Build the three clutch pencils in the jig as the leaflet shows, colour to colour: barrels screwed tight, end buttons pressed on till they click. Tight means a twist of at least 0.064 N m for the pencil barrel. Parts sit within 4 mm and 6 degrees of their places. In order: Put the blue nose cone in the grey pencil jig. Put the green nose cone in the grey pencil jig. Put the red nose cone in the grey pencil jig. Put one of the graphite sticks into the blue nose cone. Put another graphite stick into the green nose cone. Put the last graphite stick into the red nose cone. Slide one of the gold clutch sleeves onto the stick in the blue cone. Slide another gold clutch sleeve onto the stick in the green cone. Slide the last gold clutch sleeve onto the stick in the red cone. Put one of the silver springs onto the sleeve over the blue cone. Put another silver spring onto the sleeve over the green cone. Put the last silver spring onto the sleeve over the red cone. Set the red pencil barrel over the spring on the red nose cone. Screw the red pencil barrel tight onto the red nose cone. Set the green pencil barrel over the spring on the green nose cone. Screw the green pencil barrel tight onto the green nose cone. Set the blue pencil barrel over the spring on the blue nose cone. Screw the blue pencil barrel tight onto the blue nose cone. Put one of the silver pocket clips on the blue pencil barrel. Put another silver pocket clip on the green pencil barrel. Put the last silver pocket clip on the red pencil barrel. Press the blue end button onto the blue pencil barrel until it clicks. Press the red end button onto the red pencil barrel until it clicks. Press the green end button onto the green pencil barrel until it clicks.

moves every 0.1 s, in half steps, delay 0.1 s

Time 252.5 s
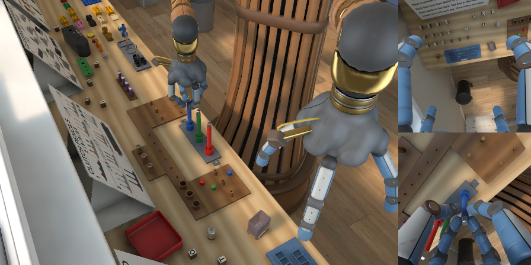C546 R490721502499600501584500554019t500480679i520500679m500519679r480500679e481640605 L555634351500600499411500546195t500610679i610500679m500390679r390500679e585593447

R499498503499402498500t500503500i496500500m500497500r504500500
R501498502498426501500t500504500i495500500m500495500r505500500
R501498502498452501500t500504500i495500500r505500500
R499498503499478498500t500504500i494500500m500495500r506500500
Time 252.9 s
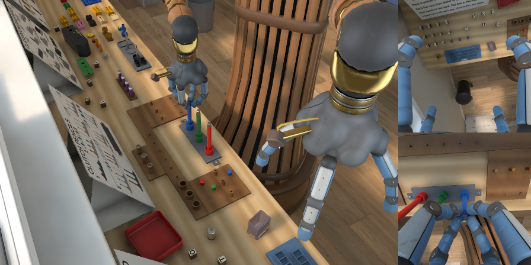C546 R490721501499600500528500596015t500483679i517500679m500517679r483500679e471637603 L555634351500600499411500546195t500610679i610500679m500390679r390500679e585593447

R501498502499494498500t500501500i497500499m500498499r503500499
Rt500504497i492500495m500492495r508500495
Rt500508495i487500491m500487492r514500491
Rt500510494i485500490m500485491r516500490
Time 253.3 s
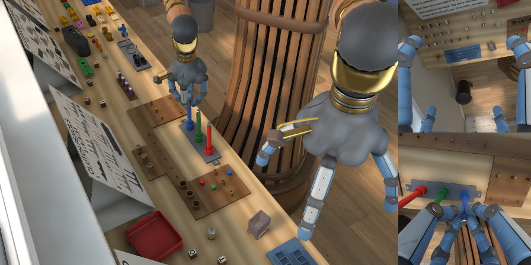C546 R490721501499600500517500598012t500484679i515500680m500515679r484500680e469636603 L555634351500600499411500546195t500610679i610500679m500390679r390500679e585593447

Rt500509495m500487492r515500491
R501500502500514500500i486500492
R501500502500556500500
R501500504500594500500
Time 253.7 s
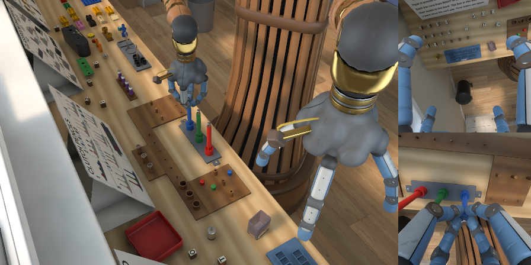C546 R489721501500600500528500596010t500485678i515500678m500514678r485500679e473638604 L555634351500600499411500546195t500610679i610500679m500390679r390500679e585593447

R501498502501606502500
R501498502501606502500
R503498501500606500500e544512496
R501498502500604500500
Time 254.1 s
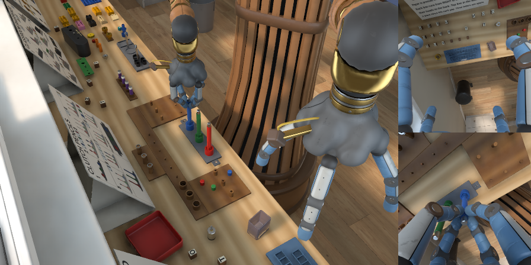C546 R490721502499600500589500547010t500485678i515500678m501514678r485500679e484640606 L555634351500600499411500546195t500610679i610500679m500390679r390500679e585593447

R501498502502602499500
R501498502502602499500
R501498502500602500500
R501498502501600502500e523504493
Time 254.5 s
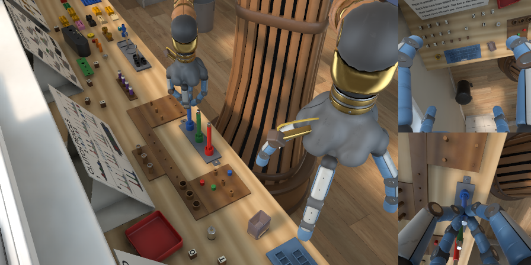C546 R491721502501600501598500479010t500485678i515500678m501514678r486500679e490642606 L555634351500600499411500546195t500610679i610500679m500390679r390500679e585593447

R501498502502598499500
R501500502502598499500
R501500502500598500500
R501500502500598500500
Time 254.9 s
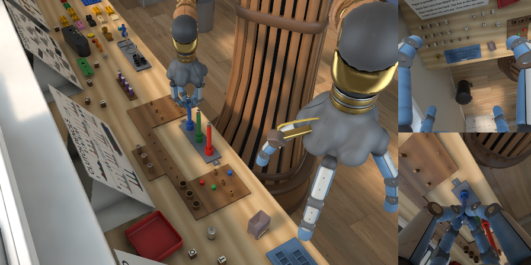C546 R492721502501600501548500412010t500485678i515500678m501514678r486500678e496642606 L555634351500600499411500546195t500610679i610500679m500390679r390500679e585593447

R501500502500598500500
R499500503500598500500
R499500503500598500500e510502492
R500500500500598500500
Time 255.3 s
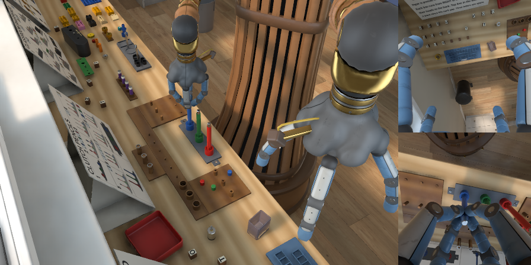C546 R492721501501600500484500401010t500485678i515500678m501514678r486500678e499643605 L555634351500600499411500546195t500610679i610500679m500390679r390500679e585593447

R500500500500598500500
R501498502500598500500
R501498502500598500500
R501498502500596500500
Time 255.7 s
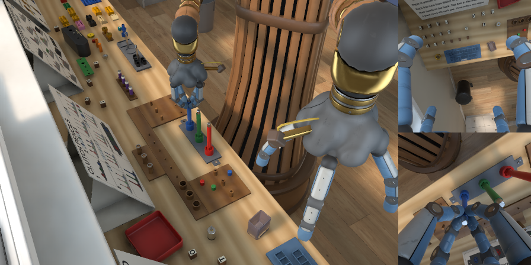C546 R492721500501600500415501447010t500485678i515500678m501514678r486500678e502643605 L555634351500600499411500546195t500610679i610500679m500390679r390500679e585593447

R501498502498594501500
R499500503498594501500
R499500503500594500500
R501500502500594500500t500506497i491500495m499492496r509500495e503500492
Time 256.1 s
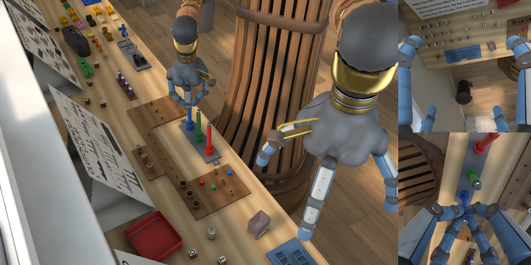C546 R491721500500600499400500509010t500485678i515500678m501514678r486500678e504643605 L555634351500600499411500546195t500610679i610500679m500390679r390500679e585593447

R501498502500594500500t500501499i498500499m500498499r502500499
R501500502500592500500t500499500i501500500m500501500r499500500
R499500503500576500500t500498500i501500500m500501500r499500500
R499498503500548500500t500498500i502500500m500502500r498500500
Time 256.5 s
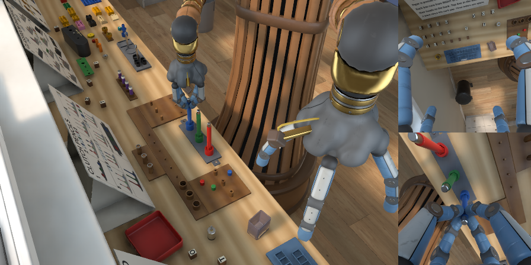C546 R490721500500600500431500572012t500484678i516500679m501515678r484500679e506643604 L555634351500600499411500546195t500610679i610500679m500390679r390500679e585593447

R501498502498492501500
R501498502498434501500
R501500504500408500500i502500500m500502500r498500500
R501500504500404500500t500499500m499502500r498500500
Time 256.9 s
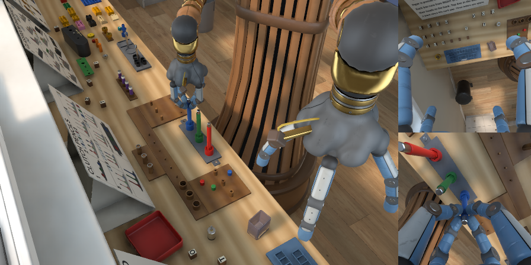C546 R490721500500600499429500570016t500482678i518499679m501517678r483500679e506643605 L555634351500600499411500546195t500610679i610500679m500390679r390500679e585593447

R499498503500404500500
R501498502500404500500e483500496
R501500502500404500500r499500500
R501500502500404500500t500499501
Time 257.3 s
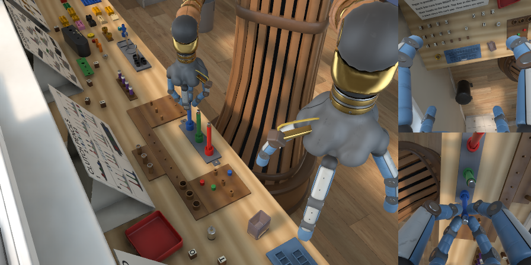C546 R491721500500600499400500494018t500481678i519499679m500519678r481500679e502643605 L555634351500600499411500546195t500610679i610500679m500390679r390500679e585593447

R499498503499406498500
R501498502499406498500m500501500
R499498503500404500500
R499498503500404500500
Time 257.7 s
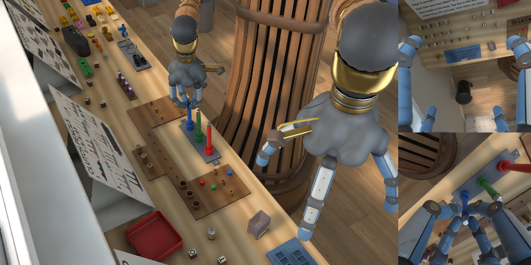C546 R492721500501600499423501436019t500480679i519499679m500519678r480500679e501643605 L555634351500600499411500546195t500610679i610500679m500390679r390500679e585593447

R499498503500406500500e483500496
R501500502498406501500
R502500499498404501500
R500498500500404500500
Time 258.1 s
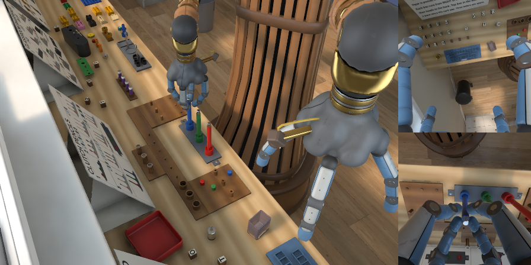C546 R492721501501600500486500401020t500480679i519499679m500520678r480500679e497643606 L555634351500600499411500546195t500610679i610500679m500390679r390500679e585593447

R499498503500402500500
R499500503500400500500
R501500504500400500500e479498495
R501498504500400500500
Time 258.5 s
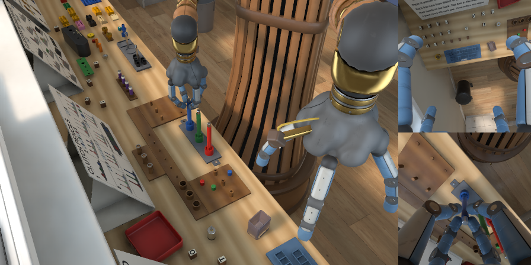C546 R492721502501600501558500419020t500480679i519499679m500520678r480500679e495642605 L555634351500600499411500546195t500610679i610500679m500390679r390500679e585593447

R501498502498400501500
R501498502498400501500
R501498502500400500500e474496493
R501500502500400500500
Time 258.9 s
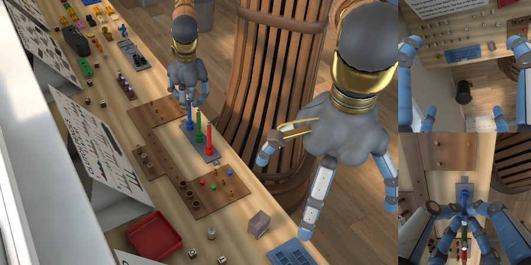C546 R491721502500600501598500483020t500480679i519499679m500520678r480500679e489642606 L555634351500600499411500546195t500610679i610500679m500390679r390500679e585593447

R501500502500398500500
R499498503500396500500
R499498503497396499500e455490494
R501498502497402499500t500504500i497501500m500498501r503500500
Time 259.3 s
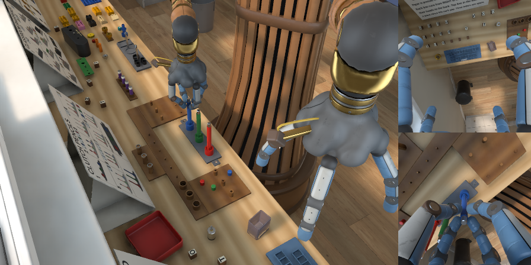C546 R490721502499600501575500566020t500480679i519499679m500520678r480500679e479639604 L555634351500600499411500546195t500610679i610500679m500390679r390500679e585593447

R501498502498424501500t500506500i495501500m500496501r505500500
R501498502500450500500m500495500r505500500
R501498502500476500500t500506500i495500500m500494500r506500500
Rt500502499i498500499m500497499r502500499
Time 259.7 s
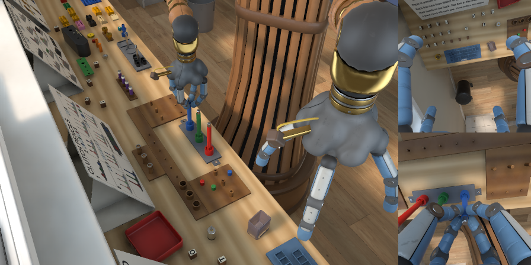C546 R489721501499600500534500594013t500485680i516500679m500517680r484500680e473638603 L555634351500600499411500546195t500610679i610500679m500390679r390500679e585593447

R501500504499500498500t500505496i492500495m500492495r508500495
Rt500509494i487500492m500486491r513500492
Rt500511494i485500491m500484491r515500491
hold
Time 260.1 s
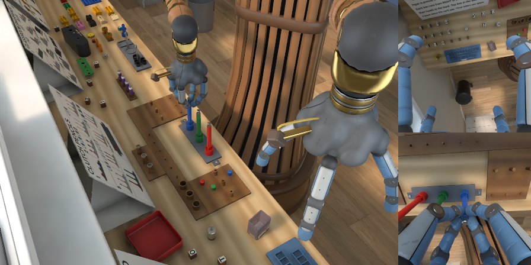C546 R490721501500600500533500595010t500486679i514500678m500516679r485500679e473638604 L555634351500600499411500546195t500610679i610500679m500390679r390500679e585593447

R500498500500510500500
R501498502500548500500i486499492m500485491
R501498502501586502500
R501498502501602502500
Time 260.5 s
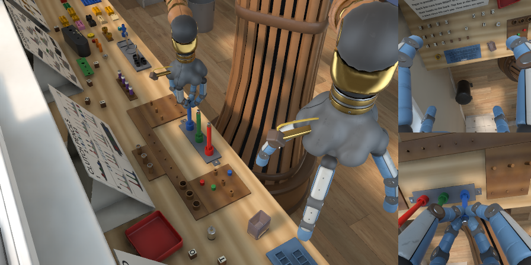C546 R490721502500600500555500583010t500487679i514500678m500516679r485500679e478639605 L555634351500600499411500546195t500610679i610500679m500390679r390500679e585593447

R503498501500602500500e544512498
R501500502500602500500
R501500502500602500500
R501500502500604500500
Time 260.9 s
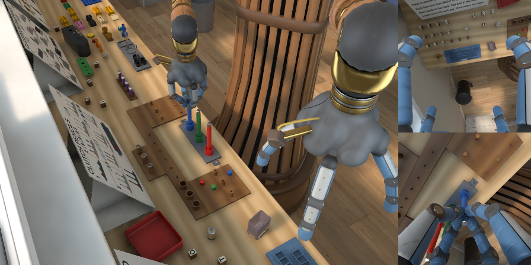C546 R491721502500600500598500519010t500487679i514500678m500516679r485500679e487641606 L555634351500600499411500546195t500610679i610500679m500390679r390500679e585593447

R503500501502602499500
R501500502502600499500e526504490
R501500502500598500500
R501500502500598500500
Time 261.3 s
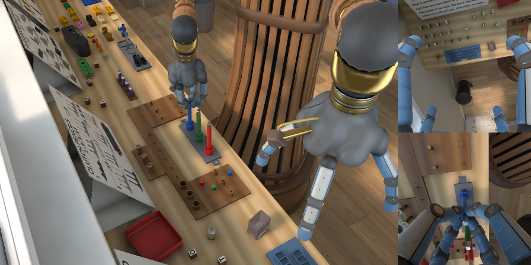C546 R491721502501600501588500452010t500487679i514500678m500516679r485500678e492642606 L555634351500600499411500546195t500610679i610500679m500390679r390500679e585593447

R500500500502598499500
R501500502502598499500
R501500502500598500500
R501500502500598500500e511502494
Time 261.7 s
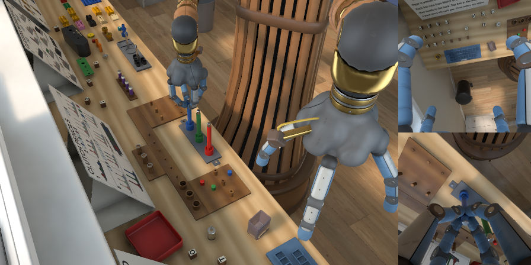C546 R492721501501600501522500402010t500487679i514500678m500516679r485500678e497643605 L555634351500600499411500546195t500610679i610500679m500390679r390500679e585593447

R501500502500598500500
R501500502500598500500
R501498502500598500500
R501500502500596500500
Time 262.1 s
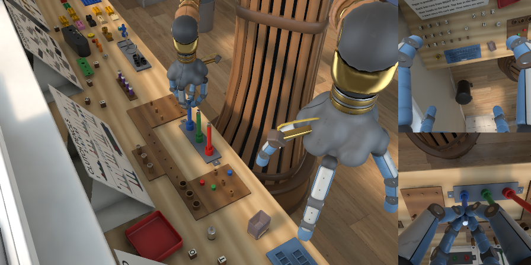C546 R492721501501600500457500409010t500487679i514500678m500516679r485500678e499643605 L555634351500600499411500546195t500610679i610500679m500390679r390500679e585593447

R498500501500596500500
R499500503500598500500
R499500503500598500500
R499500503500598500500t500510494i486502492
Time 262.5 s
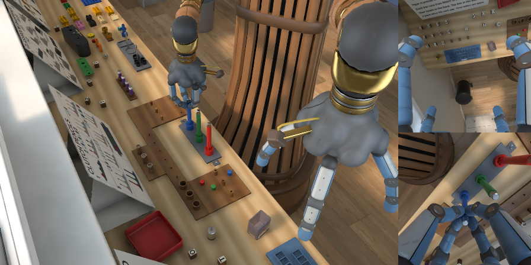C546 R492721500501600500407501463010t500487679i515499678m501516679r485501678e503643605 L555634351500600499411500546195t500610679i610500679m500390679r390500679e585593447

R501500502500598500500m497486492e505502496
R501500502500598500500i486505492m495486492r513496493
R501500504500598500500
R500498504500598500500i487507492m492486492r513492492
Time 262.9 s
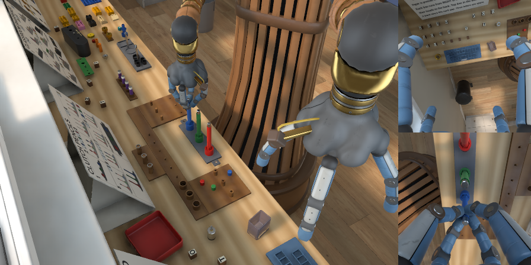C546 R491721500500600499407501536009t500487678i514497678m504515678r486504678e504643604 L555634351500600499411500546195t500610679i610500679m500390679r390500679e585593447

R499498503500598500500
R499500503500590500500i488510493m489486492r513490492
R501498502500554500500i489511494m488487493r514488493
Rt501510494i490512494m487487493r514485492
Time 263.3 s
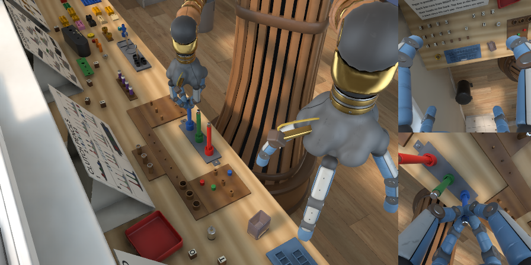C546 R490721500500600500459500591007t500487678i512496677m506514678r485507678e507643604 L555634351500600499411500546195t500610679i610500679m500390679r390500679e585593447

hold
hold
hold
hold
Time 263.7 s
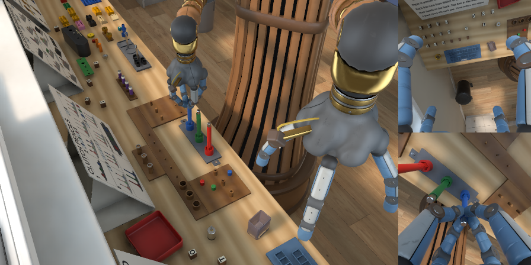C546 R490721500500600500461500592008t500486679i512499677m504513678r484506679e507643604 L555634351500600499411500546195t500610679i610500679m500390679r390500679e585593447

Rt501511494i491508495m488489494
Rt501512493i491502495m491490494
Rt501513493i493498497m495490494
R499500503500500500500t501513493i494495498m499491495
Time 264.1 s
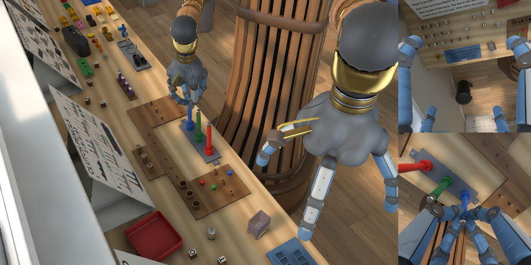C546 R490721500500600500461500592009t500484680i511507676m495513678r485502679e507643604 L555634351500600499411500546195t500610679i610500679m500390679r390500679e585593447

R497500503500480500500
R495502504499456503500t500512494i495496497m500493496r513493492
R495502504499464503500t500505497i498498498m500497498r506497497
R498504505500486500500t500500499i501500500m500501500r500501500
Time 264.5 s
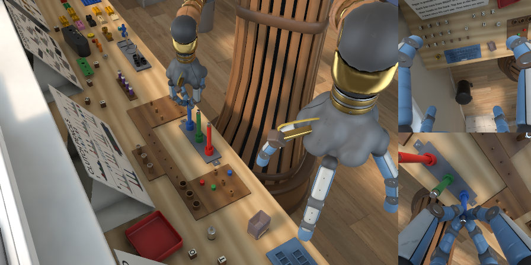C546 R489721500499600499443500582009t500484680i511507677m495513677r484501679e507643605 L555634351500600499411500546195t500610679i610500679m500390679r390500679e585593447

Rt500499500i501500500m500501500r499501500
Rt500499500i502500500m500502500r498500500
R501502502t500498500i503500500m500502500r498500500
R501498502t500495500i505499500m501504500r496500500
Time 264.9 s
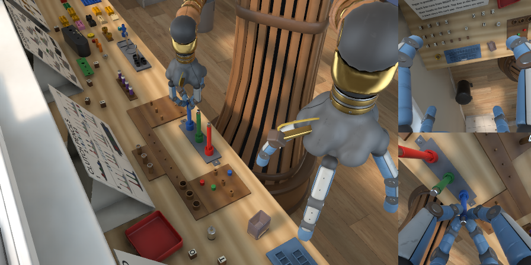C546 R489722501500600499441500581013t500482680i513507677m495515678r482501679e507643605 L555634351500600499411500546195t500610679i610500679m500390679r390500679e585593447

R501494502t500494499i508496501m502506500r494499499
R501492504t500496499i507495502m503506501r496499500
R501484504i506495502m503505501
R501474502m503503501
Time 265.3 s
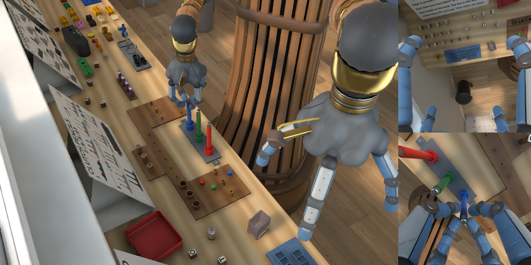C546 R489720501500600499441501581025t500477679i521502678m498521678r477501679e507643605 L555634351500600499411500546195t500610679i610500679m500390679r390500679e585593447

R501466502t500501500i502498501
R501460502500496500500t500499500i502499500m501502500r499499500
R496466501500468500500i502499500
R492476497500432500500t500499500
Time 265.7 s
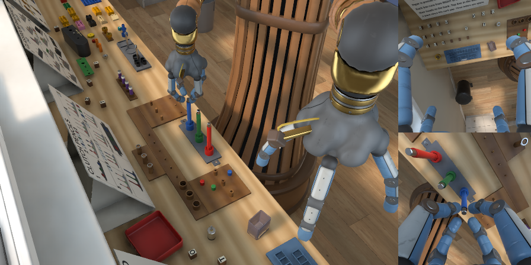C546 R489713501499600499437501578027t500477679i523500679m500523678r477500679e507643605 L555634351500600499411500546195t500610679i610500679m500390679r390500679e585593447

R486486490500414500500
R475496484500414500500
R466504479500416500500
R460508474500418500500
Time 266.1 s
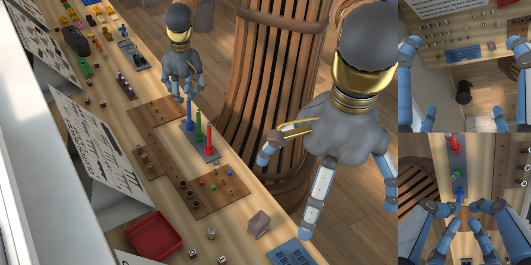C546 R486711497500600499403501526029t500476679i524500679m500524678r476500679e506644603 L555634351500600499411500546195t500610679i610500679m500390679r390500679e585593447

R455512472501420502500
R453516471501422502500
R452518469498422501500
R454520468498422501500
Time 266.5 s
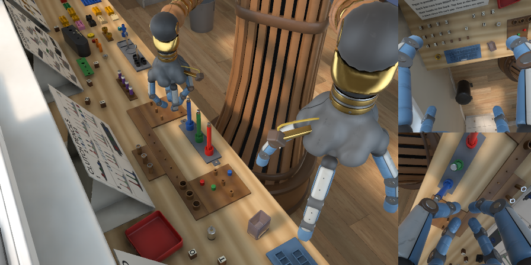C546 R475715490501600499409501458029t500476679i524500679m500524678r476500679e505644591 L555634351500600499411500546195t500610679i610500679m500390679r390500679e585593447

R454522468500422500500
R454522468498422501500
R455522470499422503500
R455524472499422503500
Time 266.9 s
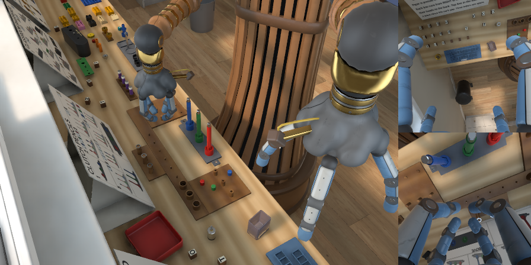C546 R467720484502600500442501418029t500476679i524500679m500524678r476500679e504644583 L555634351500600499411500546195t500610679i610500679m500390679r390500679e585594447

R455526472498420501500
R455528472498420501500
R460526474499418503500
R466524477498416501500
